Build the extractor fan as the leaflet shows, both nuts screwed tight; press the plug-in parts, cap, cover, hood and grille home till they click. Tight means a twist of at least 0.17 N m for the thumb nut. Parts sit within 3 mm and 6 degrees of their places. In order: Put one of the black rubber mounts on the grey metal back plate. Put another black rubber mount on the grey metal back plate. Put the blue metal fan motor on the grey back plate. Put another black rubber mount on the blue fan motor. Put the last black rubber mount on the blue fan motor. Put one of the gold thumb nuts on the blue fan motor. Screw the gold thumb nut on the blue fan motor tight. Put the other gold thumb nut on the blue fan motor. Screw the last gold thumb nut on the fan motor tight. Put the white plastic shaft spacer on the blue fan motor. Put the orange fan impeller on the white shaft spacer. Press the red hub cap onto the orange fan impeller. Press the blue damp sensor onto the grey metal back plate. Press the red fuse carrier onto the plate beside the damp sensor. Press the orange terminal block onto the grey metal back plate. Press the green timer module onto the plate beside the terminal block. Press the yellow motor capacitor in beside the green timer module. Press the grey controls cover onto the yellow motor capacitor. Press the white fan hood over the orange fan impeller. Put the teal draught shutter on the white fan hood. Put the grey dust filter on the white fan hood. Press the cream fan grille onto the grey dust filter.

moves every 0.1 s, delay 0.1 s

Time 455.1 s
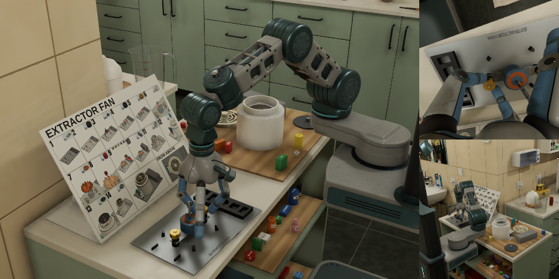C528 R494685510500600500401500512020t500480657i626500636m500520659r371500633e546593554

R500500500500534500500
R500500500500534500500
R500500500500535500500
R500500500500535500500e500502501
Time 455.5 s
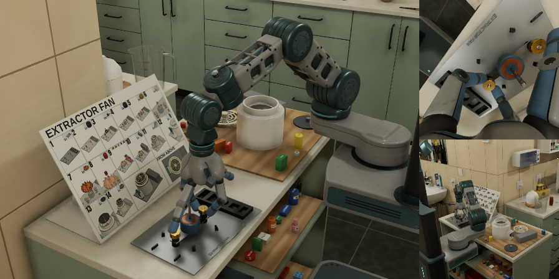C528 R494685510500600500419500559020t500480657i626500636m500520659r371500633e546593553

R500500500500534500500
R501500501500534500500
R500500500500534500500
R500499500500534500500
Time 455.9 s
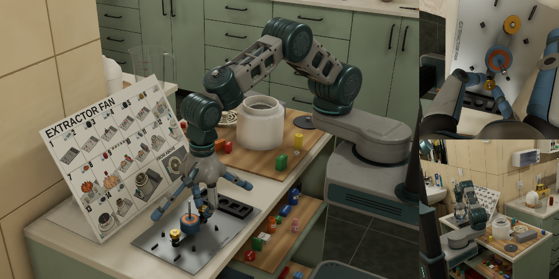C528 R494685510500600500460500591020t500480657i626500636m500519659r371500633e546593553

R500500501500532500500
R500500501500520500500
R500500501500507500500t500499500
hold
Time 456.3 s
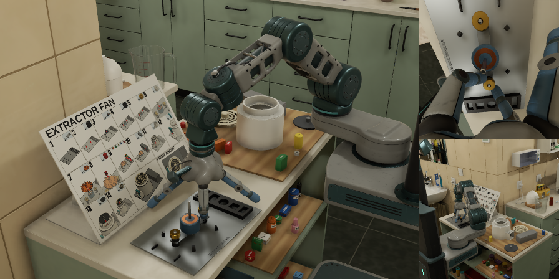C528 R494685510500600500496500600020t500480658i626500636m500519659r371500633e546592553

R500500500t500501500
Rm500495498
Rt500501500m500499500
R500500499500497500500t500499500m500502500
R500500499500480500500t500497500m500504500
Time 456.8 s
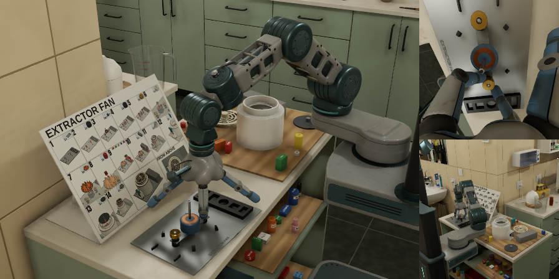C528 R494685511500600500495500600022t500478658i626500636m500519659r371500633e546592553

R500500500500462500500t500495499m500505499e501503501
R500500500499453500500i499500501m500508499r502500502
R501500501500452500500t500498500m500505499r503500504
R500499500500452500500r504500504
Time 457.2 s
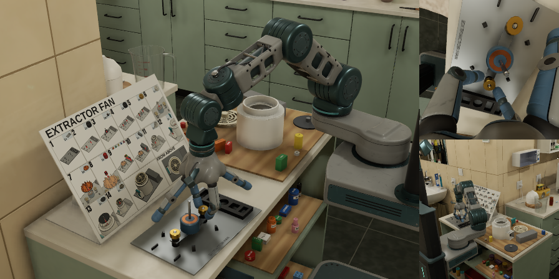C528 R494685510500600500443500582033t500473658i625500637m500525658r372500634e546593553

R500499500500451500500t500501500m500500499
R500500501500451500500r502500502
R500500500500452500500e501503501
R500500499500452500500
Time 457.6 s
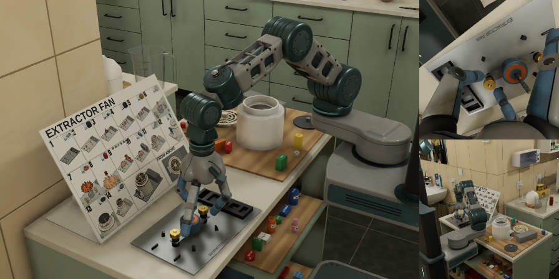C528 R494685511500600500403500523033t500474658i625500637m500526657r375500637e546593554

R500500500500455500500
R500500500500472500500
R500500500
hold
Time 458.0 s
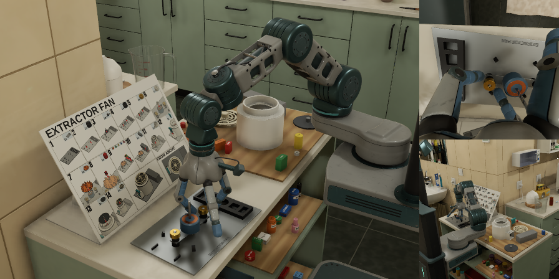C528 R494685510500600500404500472033t500474658i625500637m500526657r376500638e546593554

hold
R500500500500500500500t500506500i501500499m500494501r496500496
hold
Rm500494501
Rm500492499r498500498
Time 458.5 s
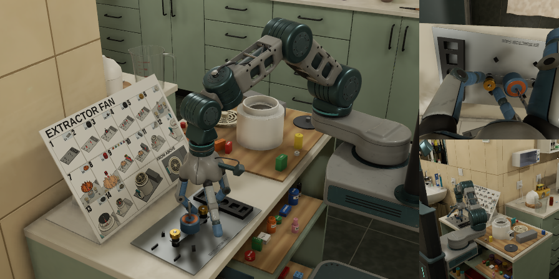C528 R494685510500600500404500472025t500478658i625500637m500523658r373500635e546593554

Rm500491498
Rt500502499m500490497
hold
Rt500503498
Rt500504498
Rt500505498
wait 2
R501500500500514500500
R501500500500529500500
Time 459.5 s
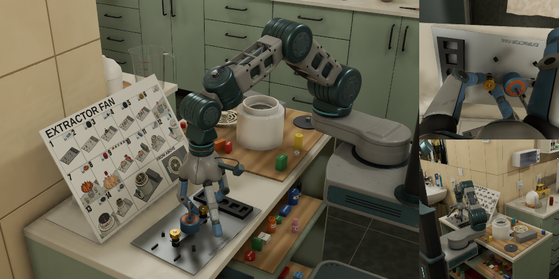C528 R494685510500600500403500474021t500480657i626500636m500519659r372500634e546593554

R501500500500535500500
R501500500500535500500
R501499500500534499500e500502501
R500499500500534499500
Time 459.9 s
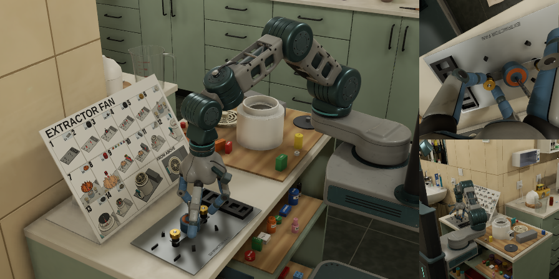C528 R494685510500600500403500525021t500480657i626500636m500520659r372500634e546593553

R500500500500534500500
R500500500500535500500
R500499500500535500500
R500499500500534500500
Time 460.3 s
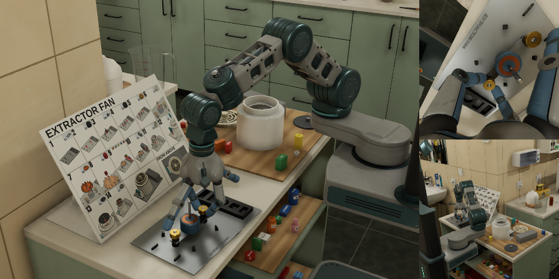C528 R494685510500600500428500570021t500480657i626500636m500519659r372500634e546593553

R500500500500534500500
R500500500500534500500e500502501
R500499500500534500500
R500500500499532500500
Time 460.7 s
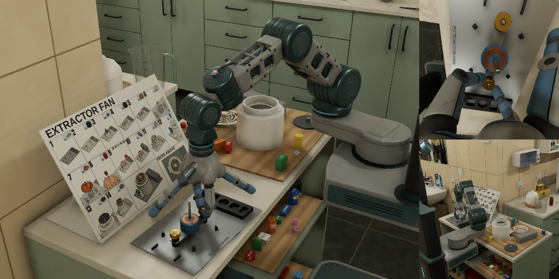C528 R494685510500600501472500596021t500480658i626500636m500519659r372500634e546593553

R500500500499520500500
R500499500500507500500
hold
hold
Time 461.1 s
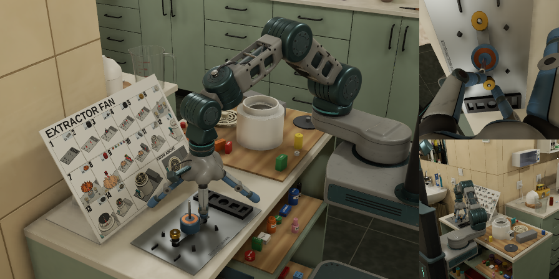C528 R494685510500600500496500600021t500480658i626500636m500519659r372500634e546593553

Rt500501500m500496498
R500500500500497500500t500501500m500501500
R500500500500480500500t500498500m500502500
R500500500500462500500t500496500m500504500
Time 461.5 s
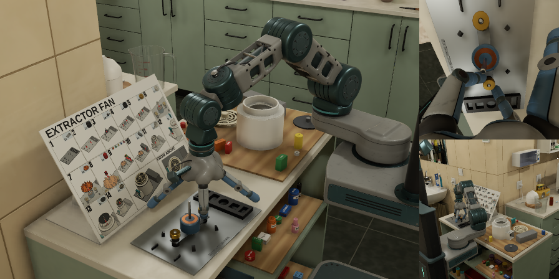C528 R494685510500600500490500600023t500479658i626500636m500520659r372500634e546593553

R500500500500453500500t500492499m500509499r501500501
R500500500500452500500t500496500i499500501m500506499r503500503e501503501
R500500500500452500500t500499500m500503499r503500503
R500500501500451500500r503500503
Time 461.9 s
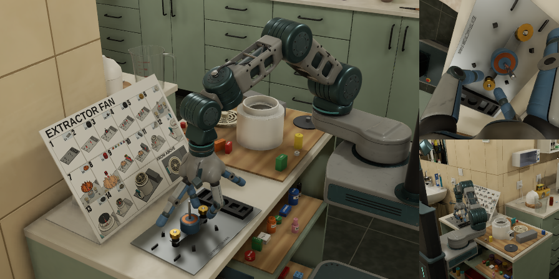C528 R494685510500600500429500571035t500473658i625500637m500527658r373500635e546593553

R500500500500451500500i499500501m500499499
R500500500500452500500
R500499501500452500500
R500500501500455500500e501502501
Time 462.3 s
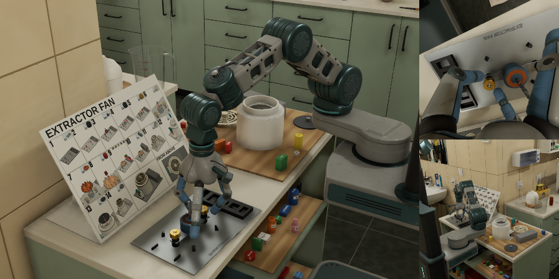C528 R494685510500600500400500505033t500474658i624500638m500526658r375500638e546593553

R500500500500472500500
hold
R500499499500499500500
hold
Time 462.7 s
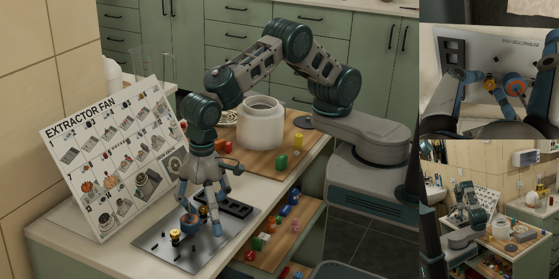C528 R494685510500600500404500471033t500474658i624500638m500526657r376500638e546593554

Rt500506500i501500499m500494501r497500497
hold
Rm500494500
Rm500491498
Rm500490497
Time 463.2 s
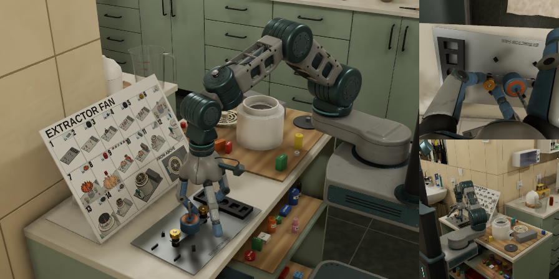C528 R494685510500600500404500472022t500479658i625500637m500520658r373500635e546593553

Rt500502499m500490497
R501500501m500490497
Rt500503498
Rt500504498m500491496
Rt500505498
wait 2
R501500501500514500500
R501500500500529500500
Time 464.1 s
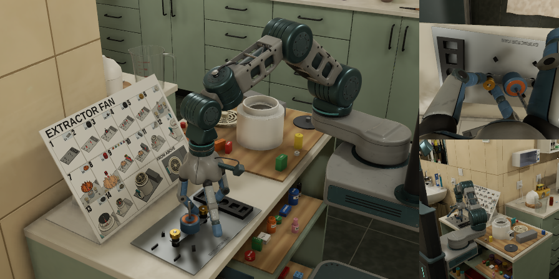C528 R494685510500600500403500474020t500480657i625500637m500519659r373500635e546593554

R501500500500535499500
R501500501500535499500
R501500501500534500500
R501500500500534500500e501502501
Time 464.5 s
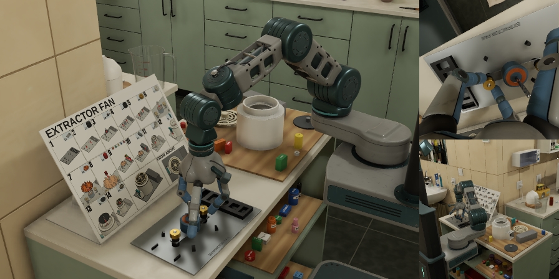C528 R494685510500600500403500525020t500480657i625500637m500519659r373500635e546593553

R501500500500535500500
R501500500500535500500
R501500500500534500500
R500500500500534500500
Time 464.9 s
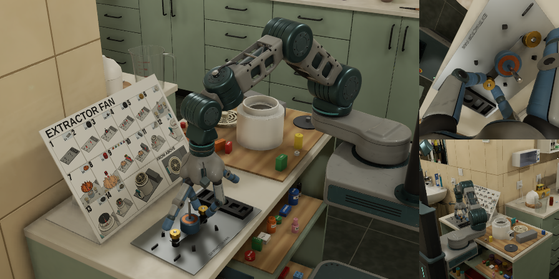C528 R494685510500600500428500570020t500480657i625500637m500519659r373500635e546593553

R500500500500534500500
R500500500500534500500
R500500500499534500500
R500500500499532500500e500502502
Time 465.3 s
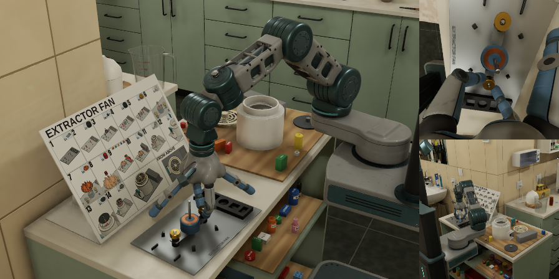C528 R494685510500600500472500596020t500480657i625500637m500518659r373500635e546592553

R500499500500520500500
R500500500500507500500
R500500500500501500500
hold
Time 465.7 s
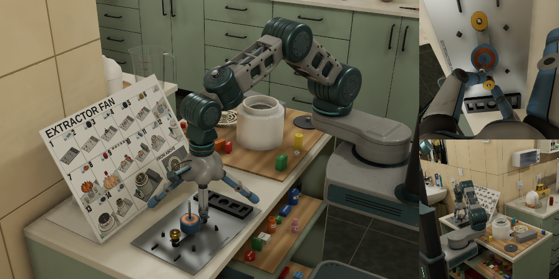C528 R494685510500600500496500600020t500479658i625500637m500518659r373500635e546593553

Rt500501500m500493497
Rt500501500m500498499
R500500500500497500500t500499500m500501500
R500500500500480500500t500497500m500503500
R500500500500462500500t500495500m500505500
R500500500500453500500t500493499m500509499r501500501
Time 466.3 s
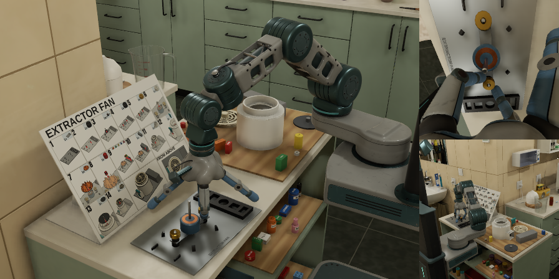C528 R494685510500600500484500599024t500478658i625500637m500520659r373500635e546593553

R500500500500451500500t500498499i499500501m500506499r502500502
R500500500500451500500m500503499e501502501
R500500500500452500500m500500499r502500502
R501500500500452500500
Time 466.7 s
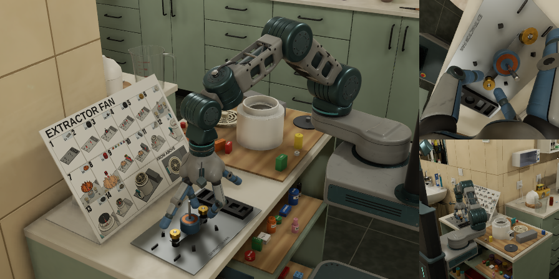C528 R494685510500600500423500564035t500473657i624500638m500527658r374500636e546593553

R500499500500452500500m500499500
R500500500500452500500r501500501
R500500500500455500500
R500500500500472500500
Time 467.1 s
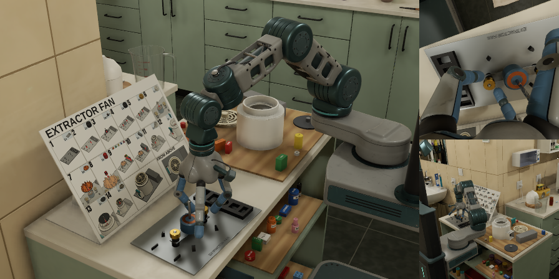C528 R494685510500600500400500497033t500474657i624500638m500526657r375500638e546593554

R500500500501490500500
hold
hold
Rt500506501i501500499m500494501r496500496
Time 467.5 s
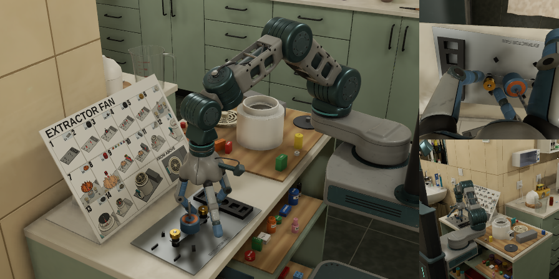C528 R494685510500600500404500471033t500474657i624500638m500526658r376500638e546593553

hold
Rt500505500m500493500
Rm500491498r498500498
Rm500489496
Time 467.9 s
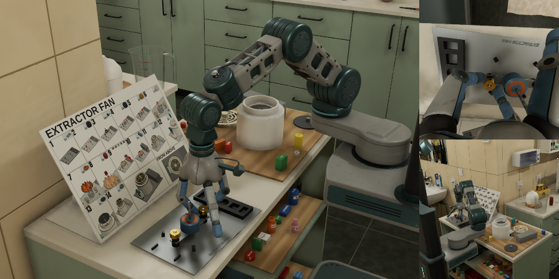C528 R494685510500600500404500472022t500479658i625500637m500520659r372500634e546593553

Rt500502499
Rt500503498r499500499
Rt500505498
hold
Rt500506498
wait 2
R501499500500514500500e502503502
R501500500500529500500
R500500500500535500500
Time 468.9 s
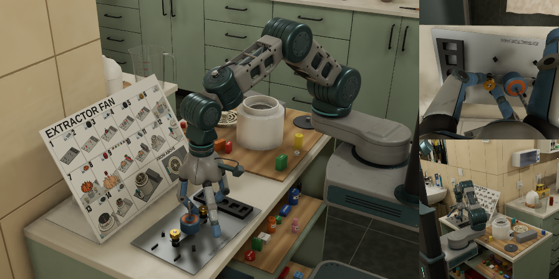C528 R494685510500600500402500479020t500480657i625500637m500520659r371500633e546593553

R500500500500535500500
R500500501499534500500
R500500501499534500500
R500500500500535500500
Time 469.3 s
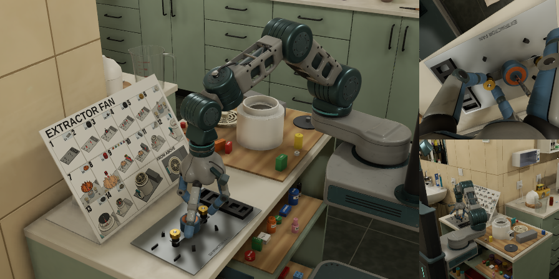C528 R494685510500600500405500531020t500480657i625500637m500520659r371500633e546593553

R500499500500535500500
R500499500500534500500
R500500500500534500500e501503501
R500500500500534500500
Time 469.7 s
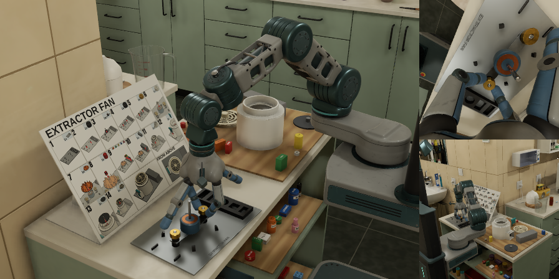C528 R494685510500600500433500574020t500480658i625500637m500519659r371500633e546592553

R500499500500534500500
R500499500500535500500
R500499500500532500500
R500499500500520500500
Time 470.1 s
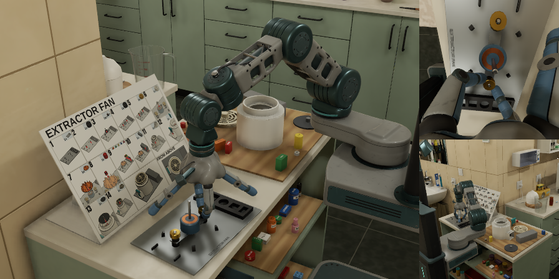C528 R494685510500600500478500598020t500480658i625500637m500519659r371500633e546593553

hold
hold
hold
Rt500499500m500495498
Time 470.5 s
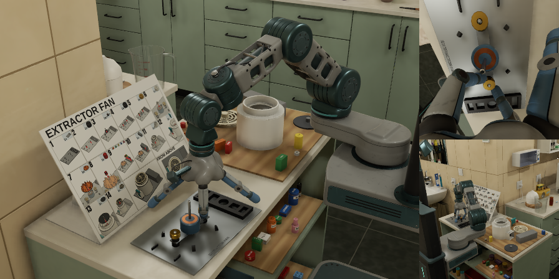C528 R494685510500600500496500600020t500480658i625500637m500519659r371500633e546593553

R500500500500497500500t500499500m500499500
R500500500500480500500t500498500m500502500
R500500500500462500500t500497500m500505500
R500500500500453500500t500494500m500508499r501500501
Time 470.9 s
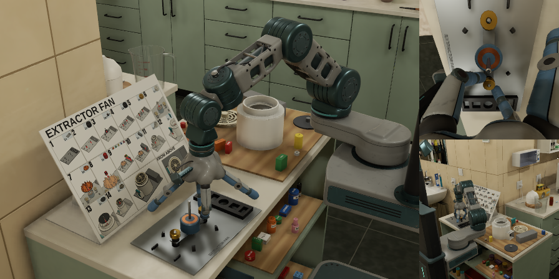C528 R494685510500600500476500597024t500478658i625500637m500521659r371500633e546593553

R500500500500451500500t500496500i499500501m500506499r503500503
R500500500500451500500m500503499r503500503
R501500501500452500500m500500499r503500503
R501500501500452500500t500501500e502503502
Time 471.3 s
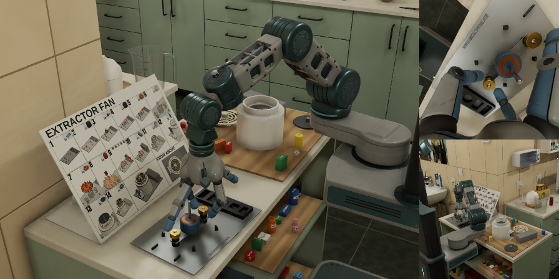C528 R494685510500600500417500556034t500473658i624500638m500527658r374500636e546592553

R500500500500452500500
R500500500500452500500r501500501
R500499500500455500500
R500500500500472500500
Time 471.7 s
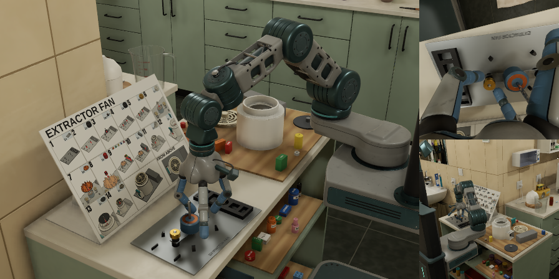C528 R494685510500600500401500488033t500474658i624500638m500526657r376500638e546593554

R500500500500490500500
hold
hold
Rt500506500i501500499m500494501r497500497
hold
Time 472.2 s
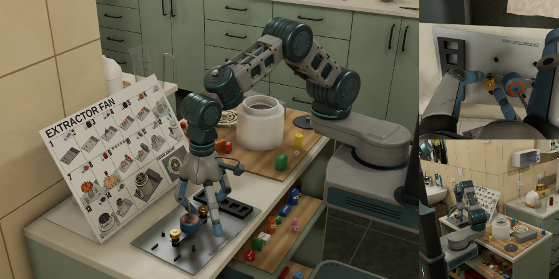C528 R494685510500600500404500472033t500474658i624500638m500526657r376500638e546593554

Rm500494500
Rm500491498r499500499
Rm500491498
Rt500501499m500491498
Rt500502498m500490497
hold
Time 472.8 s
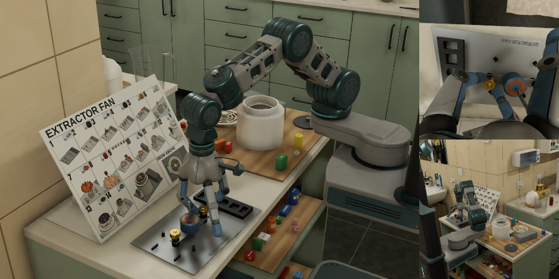C528 R494685510500600500404500472021t500479657i625500637m500519659r373500635e546593554

Rt500503497
Rt500504498
Rt500505498
hold
R501500501500502499500
R501500500500514499500
R501500500501528500500
R501500500501534500500
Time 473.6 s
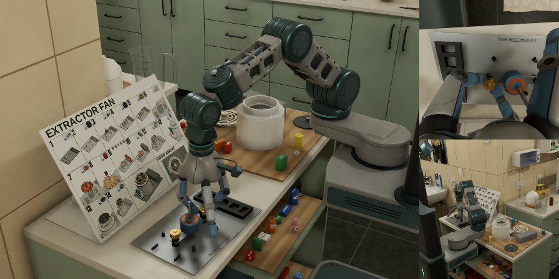C528 R494685510500600500401500486021t500480657i625500637m500519659r373500635e546593554

R501500500500535500500
R501500500500534500500e500502501
R501500500500534500500
R501500500499534500500
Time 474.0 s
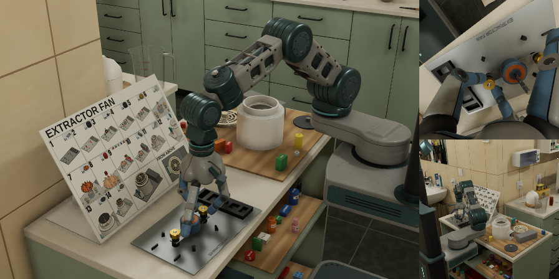C528 R494685510500600501407500537021t500480657i625500637m500519659r373500635e546593553

R500501500499534500500
R500500500500535500500
R500500500500535500500t500500501
R500500500500534500500t500500502
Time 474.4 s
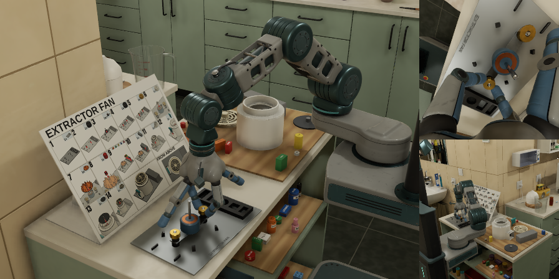C528 R494685510500600500438500578020t500480657i625500637m500519659r373500635e546592553

R500500500500534500500t500501502
R500500499500534500500t500503500e500503500
R500500499500532500500t500505498
R501500500499520500500t500507496
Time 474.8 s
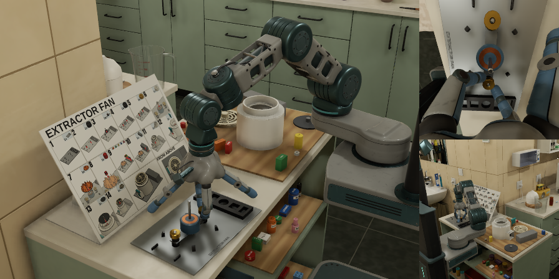C528 R494685511500600501484499599021t500478659i625500637m500518659r373500635e546592553

hold
R500500500500501500500
hold
hold
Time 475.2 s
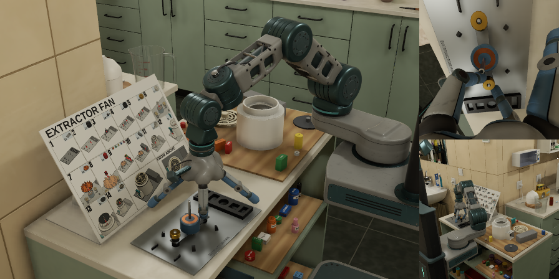C528 R494685510500600500496500600020t500479658i625500637m500519659r373500635e546593553

Rt500501499m500494497
R500499500500496500500t500501500m500498499
R501499499500480500500t500499500m500501500
R501500499500462500500t500498500m500503500
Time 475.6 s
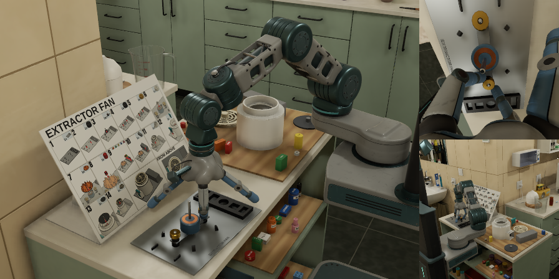C528 R494685510500600500490500600022t500478659i625500637m500519659r373500635e546593553

R500500500500453500500t500495500m500505500
R499500500500451500500t500495499m500509498r501500501
R500500500500452500500t500498499i499500501m500506498r502500502
R500500500500452500500m500502499e502503502
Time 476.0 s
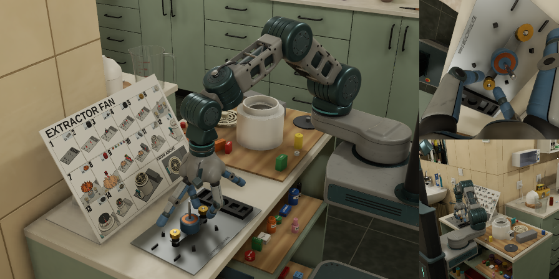C528 R494685510500600500429500570034t500474658i625500637m500526659r373500635e546592553

R500500501500452500500r502500502
R500500501500452500500
R500500500500452500500
R500500500500455500500
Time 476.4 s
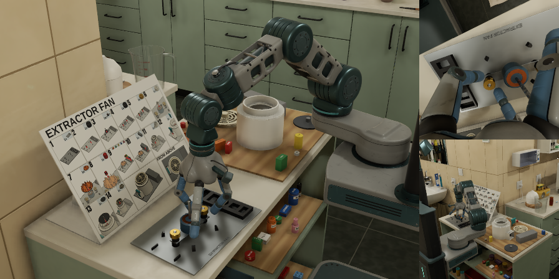C528 R494685510500600500400500506034t500474657i624500638m500527658r375500637e546593553

R500500500500472500500
R500500500500490500500
hold
hold
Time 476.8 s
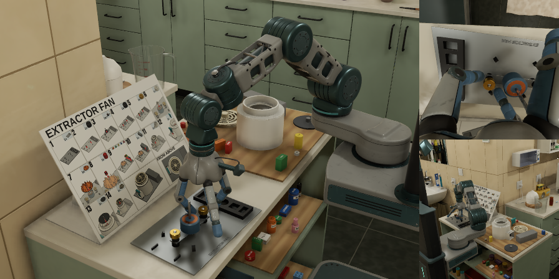C528 R494685510500600500404500472034t500474657i624500638m500527658r375500638e546593554

Rt500506500i501500499m500494501r497500497
Rm500494500
Rm500493499
Rm500491498
Rt500501500m500491498r499500499
Rt500502500m500491498
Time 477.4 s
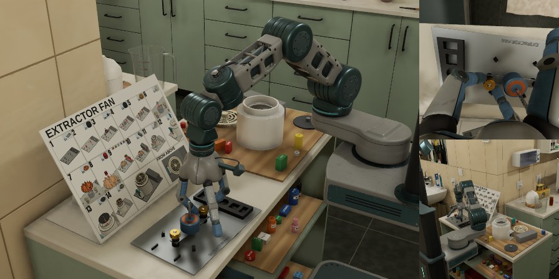C528 R494685510500600500404500472021t500479658i625500637m500519658r373500635e546593553

Rt500503499m500489496
Rt500504499m500490496r499500499
Rt500504498
Rt500505498
Rt500505497
hold
R501500500500502500500
R501500500500514500500
R501500500500527499500
R501500500500534499500
